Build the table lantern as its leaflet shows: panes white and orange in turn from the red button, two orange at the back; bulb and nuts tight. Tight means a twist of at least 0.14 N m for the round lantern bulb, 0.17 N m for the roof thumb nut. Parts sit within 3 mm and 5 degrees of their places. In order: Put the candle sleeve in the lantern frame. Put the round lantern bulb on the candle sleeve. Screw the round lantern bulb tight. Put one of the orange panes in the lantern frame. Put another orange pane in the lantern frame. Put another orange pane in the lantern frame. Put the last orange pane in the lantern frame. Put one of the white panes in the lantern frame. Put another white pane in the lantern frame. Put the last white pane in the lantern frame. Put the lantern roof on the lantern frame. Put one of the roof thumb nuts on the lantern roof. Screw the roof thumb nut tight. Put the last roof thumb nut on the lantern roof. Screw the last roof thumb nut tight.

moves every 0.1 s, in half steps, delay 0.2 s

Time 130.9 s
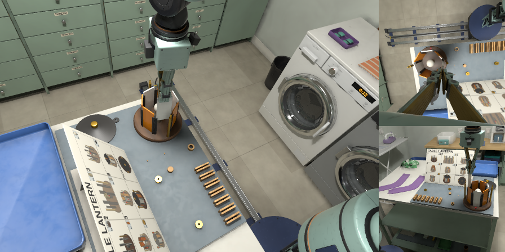C555 R506652384501600500527500404002e589499335

R499572502
R499550502
R497530500
R497512500
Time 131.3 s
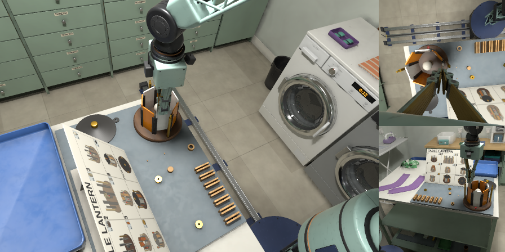C555 R506669384500600499527499404002e582507339

hold
hold
R500500500
hold
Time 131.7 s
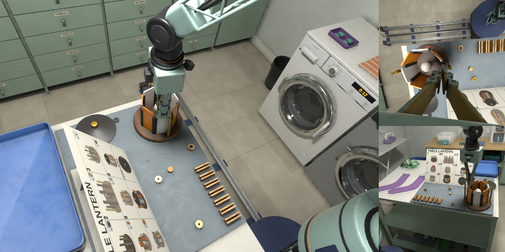C555 R506673384500600500528500404002e580508340

hold
hold
R500500500500500500514
R500500500500500500505
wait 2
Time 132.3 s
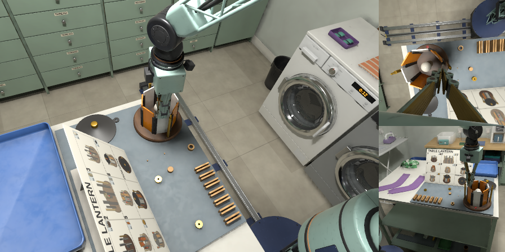C555 R506673384500600500527500404002e581508340

hold
R499484502
R497466500500502500500
R477454499500514500500
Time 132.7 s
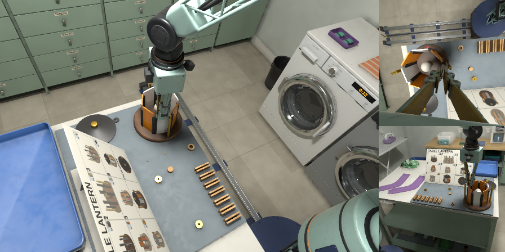C555 R506673384500600500527500404011e581508340

R446456499500530500537
R413474501498546499500
R391494500498558499500
R379516502500564500500
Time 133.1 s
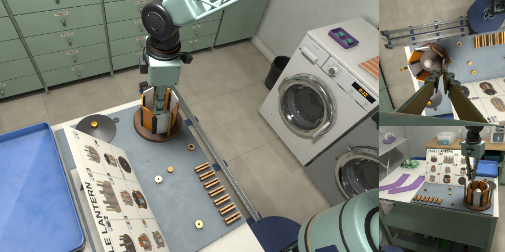C555 R500664384500600500516500401011e581506338

R381528500502566501500
R381536500503566503500
R378540500502564504500
R385548498502560504500
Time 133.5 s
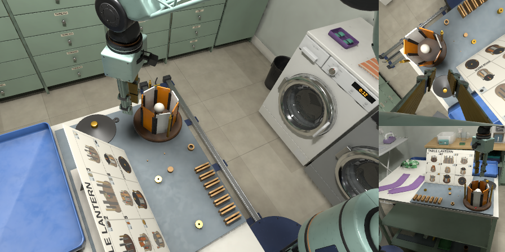C555 R476665384502600499469500405048e566522339

R398558498502554504500
R424564497502538507500
R456562497502522507500
R480544496502510507500
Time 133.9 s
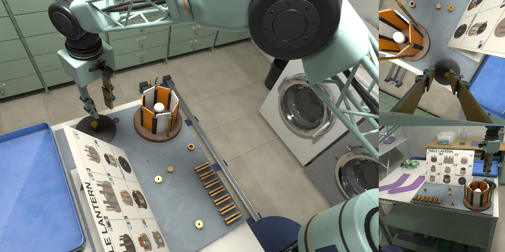C555 R451675384503600499430501428048e549546340

R490532497
R498514499
hold
hold
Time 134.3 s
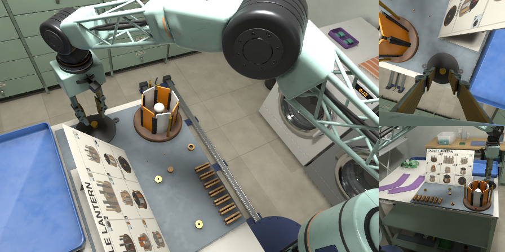C555 R445685384501600500423501436048e544555341

hold
hold
R493516499
R489530501
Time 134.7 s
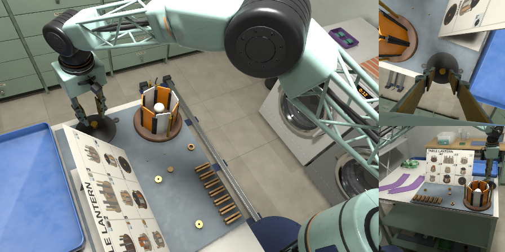C555 R445686384500600500423500436048e545554340

R490542500
R497540500
R497532500
R499520502
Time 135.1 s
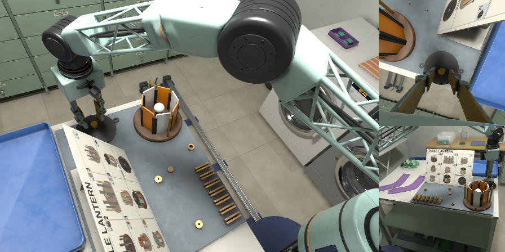C555 R444691384501600500423500436048e543559341

R500508500
hold
hold
R500500500500502500460
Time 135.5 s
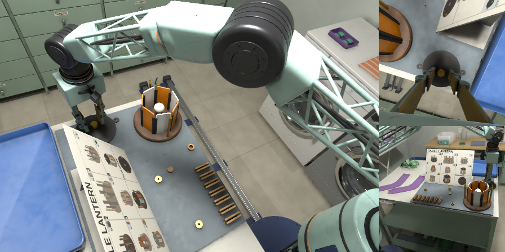C555 R443696384500600500423500436048e542562341

R500500500500502500460
R500500500500500500460
R500500500500500500462
hold
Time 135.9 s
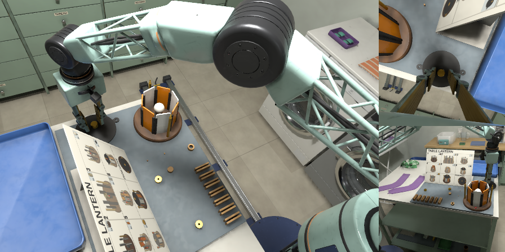C555 R443696384500600500423500437038e542562341

hold
hold
hold
R500482500
R501460498500498500500
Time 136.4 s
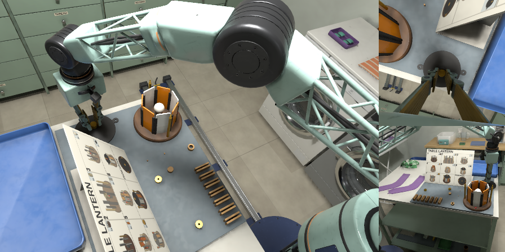C555 R443696384500600500423500436024e542562341

R508426499500494500500
R517404501500490500500
R533390507498480499500
R547392513498468499500
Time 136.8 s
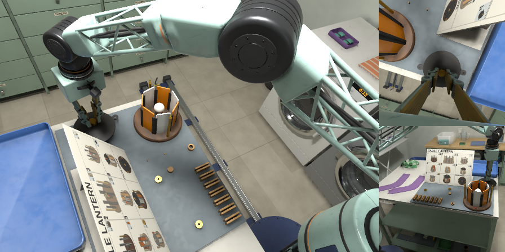C555 R444688383499600500424500435024e544556340

R564404519500456497500
R580420522498446496500
R590442526498440496500
R595454527498440496500
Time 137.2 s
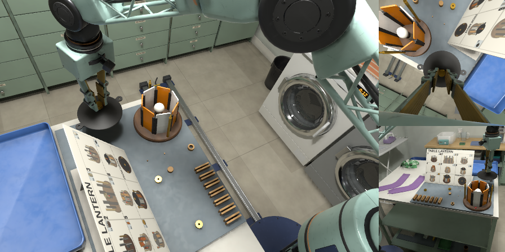C555 R454665386498600501441499419024e555536340

R596460525499440494500
R599462525499438494500
R599466525501438496500
R598472526501438496500
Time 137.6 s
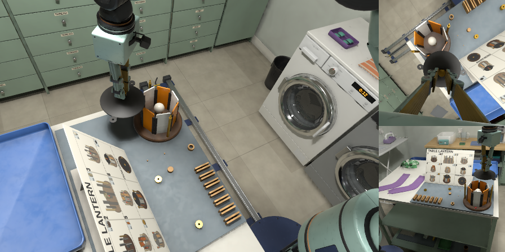C555 R474654391498600500484500401024e570519341

R590484523499442494500
R577500520499450494500
R555518515499464494500
R534530510500478497500
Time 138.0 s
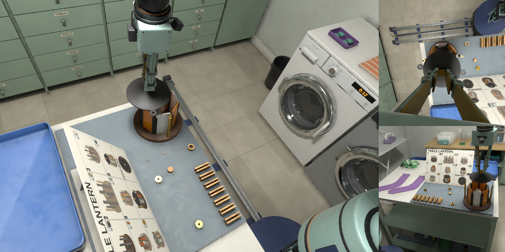C555 R495649397498600500530501405024e584506342

R513528506500490497500
R504518501
hold
hold
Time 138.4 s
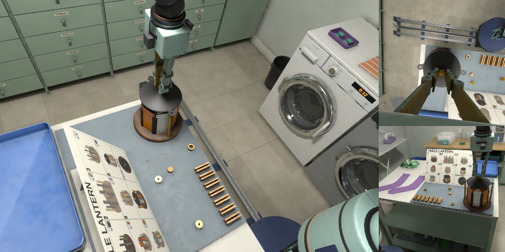C555 R503654399499600499548500412024e587505344

hold
R499500502
R497502503500498500500
R495504503
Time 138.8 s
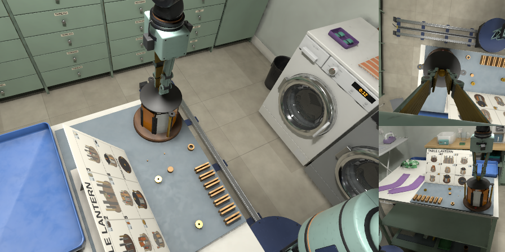C555 R503655399500600500548500412024e586506344

R497506500
R500508500
R500508500
R499510502
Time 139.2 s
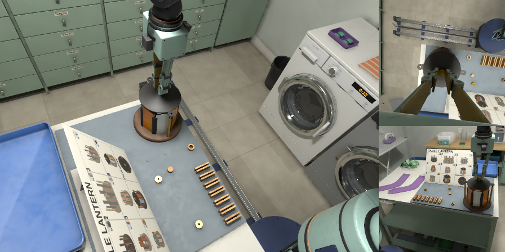C555 R503656399500600500549499413024e585507345

R499510502
R499508502
R500506500
R498508499
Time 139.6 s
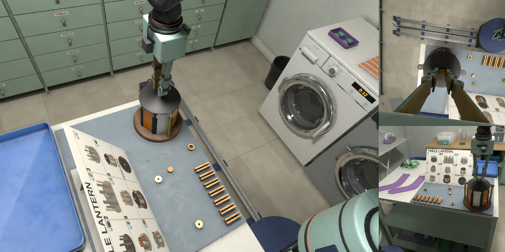C555 R503658400500600500549500413024e585508345

R498510499
R498508499
R500498500
hold
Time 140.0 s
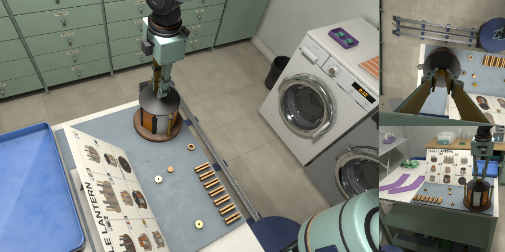C555 R502660399500600500549500413024e584508346

R500500500
hold
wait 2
R500500500500500500516
hold
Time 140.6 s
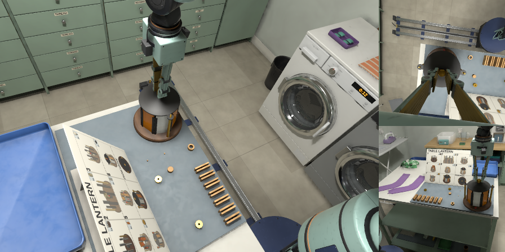C555 R502660399500600500549500413024e584508346

hold
hold
hold
hold
hold
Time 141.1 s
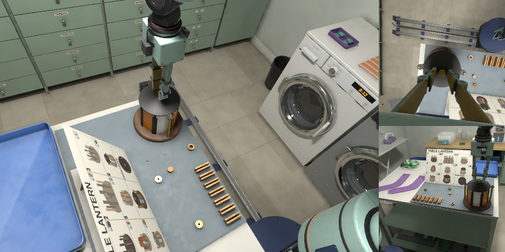C555 R502660399500600500549500413040e584508346

R500488500
R501470498
R505460481
R504464457500500500505
R505488429
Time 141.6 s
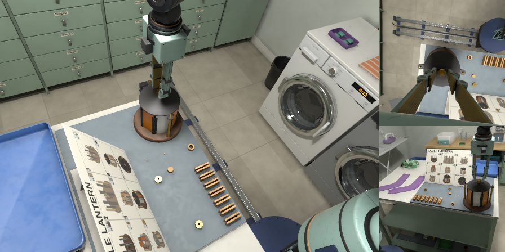C555 R502657399500600500549500413040e585507345

R504518404
R508542393498500499497
R511548392
R511554395
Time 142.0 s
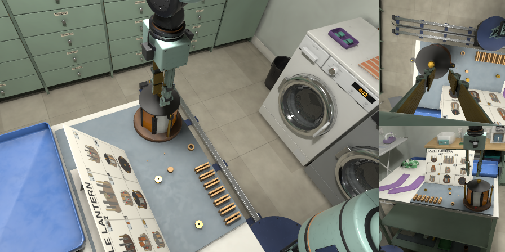C555 R504654385500600500549500413045e587501336

R505566393
R505572393
R510570397
R512574406
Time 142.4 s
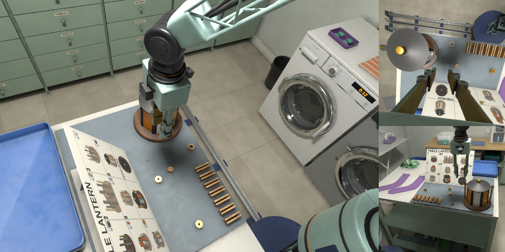C555 R506667361500600501549500413042e583500326

R511582421
R506580445497500500500
R501568470
R500548487
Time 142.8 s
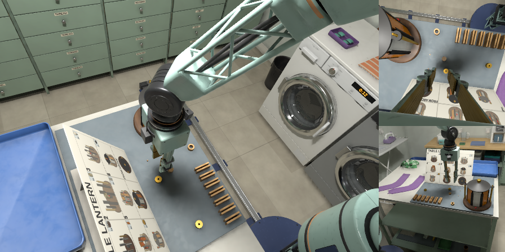C555 R508684340500600501549501413042e574504317

R501528496
R501510498
hold
hold
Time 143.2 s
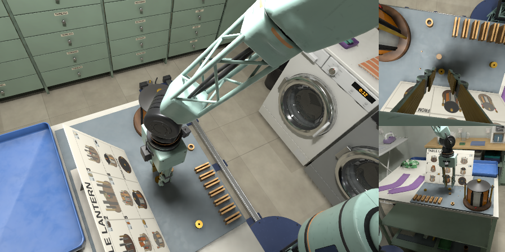C555 R508695336501600500549500413042e568511317

R498502499
R494520498
R491536498
R491538498
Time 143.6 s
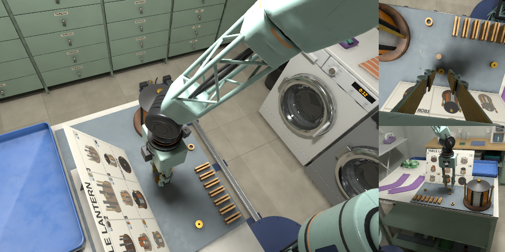C555 R508696336500600500549500413042e568511317

R496526499
R498514499
hold
hold
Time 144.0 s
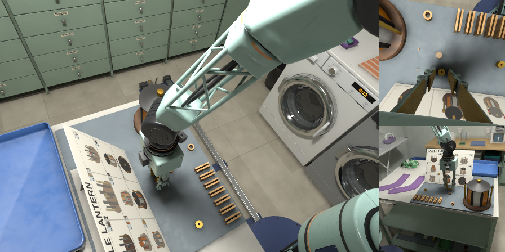C555 R506703335501600499549499413042e563516318

R500500500500500500476
hold
hold
hold
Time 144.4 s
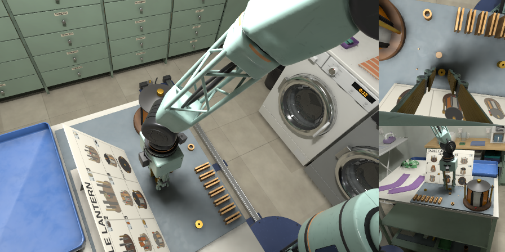C555 R506703335500600500549499413042e563516318

hold
hold
hold
R502500501500500500493
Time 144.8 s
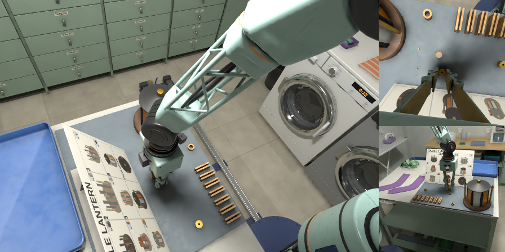C555 R506703335500600500549499413024e563516318

R502500501500500500504
R500500500
hold
hold
hold
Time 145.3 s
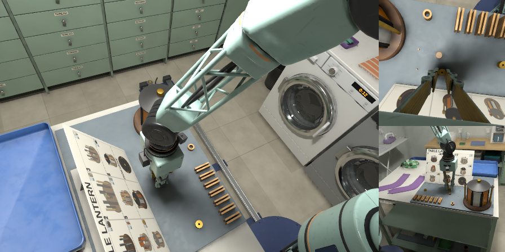C555 R507703335500600499549499413024e563516318

R500476500
R497450503500498500500
R496414515500492500500
R491396529500482500500
R490392549500468497500
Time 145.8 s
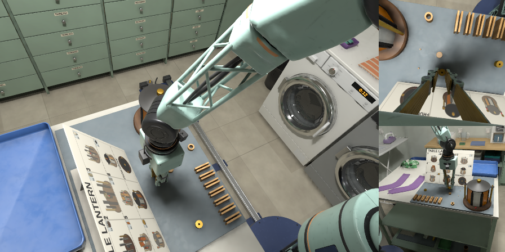C555 R506698336500600500549500413024e566513317

R484406570500456497500
R482424591500446497500
R482434607500440500500
R482442612500436500500
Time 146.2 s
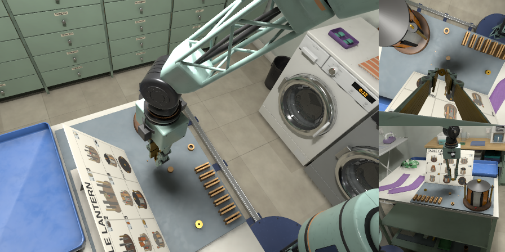C555 R504676346500600500568500427024e578502319

R481446611503432500500
R479448610504432501500
R479450610504432501500
R481454614502432501500
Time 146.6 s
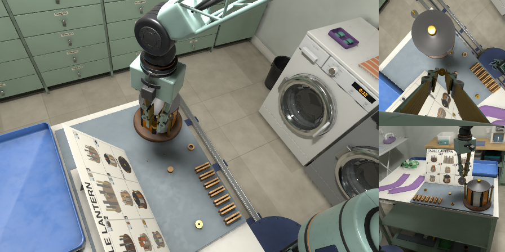C555 R500662369500600498594499467024e582502330

R484458617503432500500
R485466615503432503500
R483476608503434503500
R484504601504438501500
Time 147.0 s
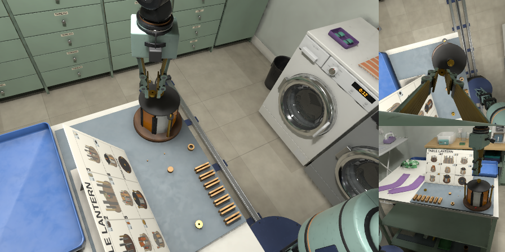C555 R496651393501600498598499519024e583507341

R486532589504446501500
R489556561503464503500
R494566532503484503500
R498554509504494501500
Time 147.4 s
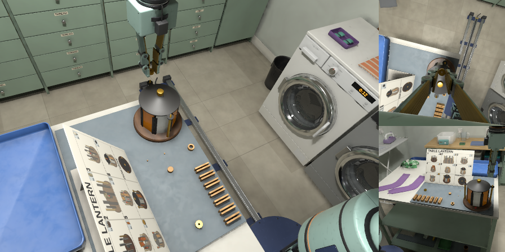C555 R493650415501600498579500561024e580517354

R499530502
R501512498
R500504500502500501500
hold
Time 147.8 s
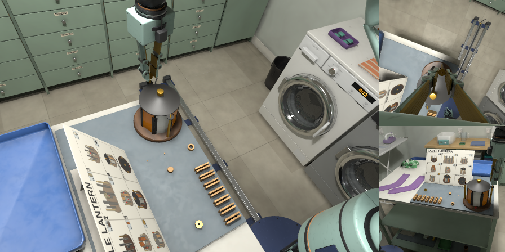C555 R492661418501600499574500567024e577522357

hold
R500502500
R503504500
R504508498
